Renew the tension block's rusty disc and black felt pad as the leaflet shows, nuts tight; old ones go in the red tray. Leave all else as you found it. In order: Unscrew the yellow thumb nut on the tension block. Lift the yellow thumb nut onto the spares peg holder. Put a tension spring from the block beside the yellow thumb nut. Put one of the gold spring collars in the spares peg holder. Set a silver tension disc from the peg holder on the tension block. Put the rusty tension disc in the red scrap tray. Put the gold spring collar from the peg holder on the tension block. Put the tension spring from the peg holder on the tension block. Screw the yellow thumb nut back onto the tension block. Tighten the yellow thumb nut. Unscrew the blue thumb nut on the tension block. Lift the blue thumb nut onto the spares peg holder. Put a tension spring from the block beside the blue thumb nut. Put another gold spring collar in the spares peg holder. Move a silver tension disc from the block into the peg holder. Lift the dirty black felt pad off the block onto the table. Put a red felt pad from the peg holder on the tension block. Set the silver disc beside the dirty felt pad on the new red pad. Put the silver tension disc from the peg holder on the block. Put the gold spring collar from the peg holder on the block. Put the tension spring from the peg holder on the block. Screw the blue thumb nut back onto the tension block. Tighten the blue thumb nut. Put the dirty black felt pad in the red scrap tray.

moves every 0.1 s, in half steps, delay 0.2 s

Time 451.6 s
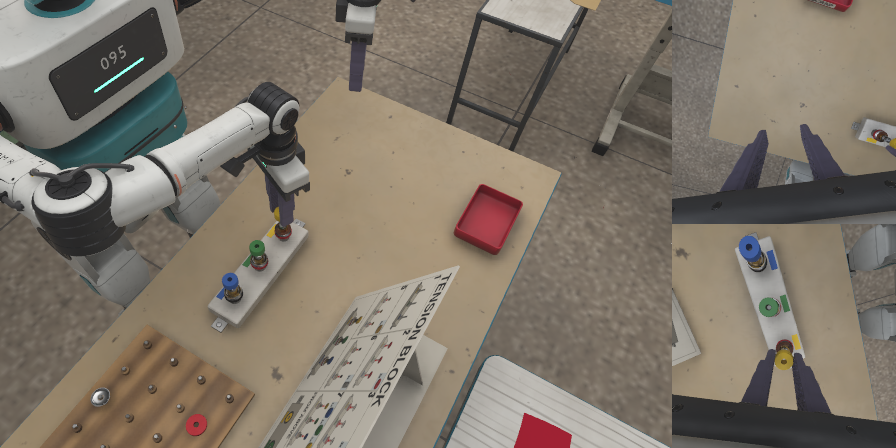C556 R480706396500600500444500583027e429631342 L515678458500600500490500401050e494627528

R487480475502522500500
R485492466500528500500
R484498462500532500500
R484500462500534500500e477488472
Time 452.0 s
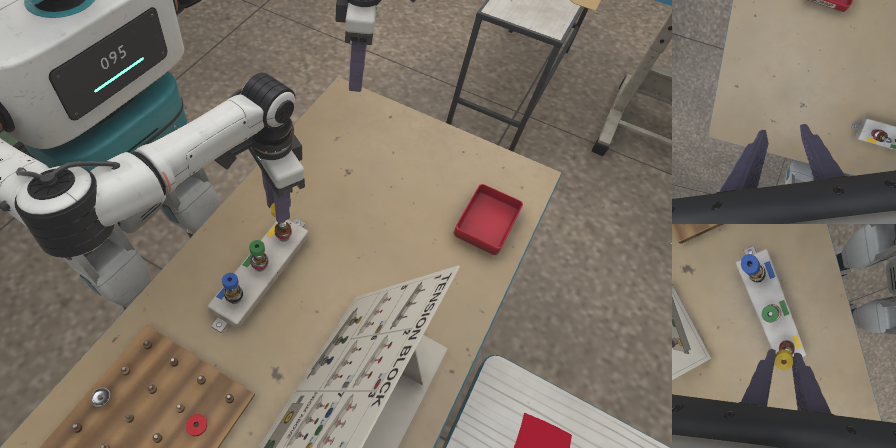C556 R479700392500600500452500588027e426628339 L515678458500600500490500401050e494627528

R484502460500534502500
R485500458500534502500
R483502455500534502500
R483500455500534500500
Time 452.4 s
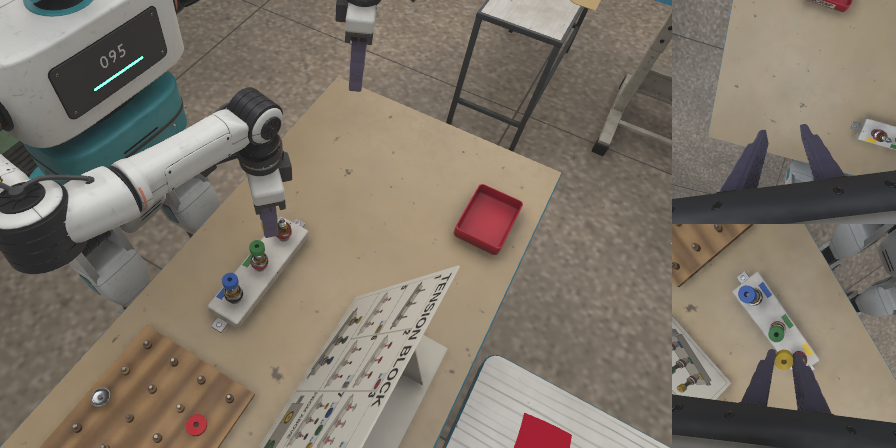C556 R475699384500600500476500597027e421626332 L514678458500600500490500401050e493627528

R485500458500534500500
R484498460498534502500
R484498460498534502500
R484500460500534500500
